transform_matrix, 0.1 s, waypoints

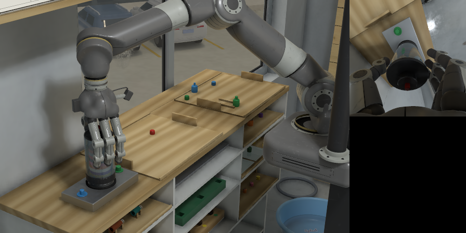R 452 539 129, 0 1 -100, -90 44 1, 93, tips 0 -59 176, 30 57 178, 0 57 178, -30 57 178. Base. Camera -487 1555 812, 52 -76 -39, -82 -57 1
matrix: -0.435 -0.900 -0.004 0.452 -0.900 0.435 0.008 0.539 -0.005 0.007 -1.000 0.129; gripper: 0.093; thumb: 0.000 -0.059 0.176; index: 0.030 0.057 0.178; middle: 0.000 0.057 0.178; ring: -0.030 0.057 0.178
base: 0.000 0.000 0.000

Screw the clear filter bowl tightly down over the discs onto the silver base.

matrix: -0.454 -0.891 -0.003 0.452 -0.891 0.454 0.007 0.539 -0.005 0.006 -1.000 0.129; gripper: 0.083; thumb: 0.000 -0.051 0.176; index: 0.030 0.049 0.178; middle: 0.000 0.049 0.178; ring: -0.030 0.048 0.178
base: 0.000 0.000 -0.001
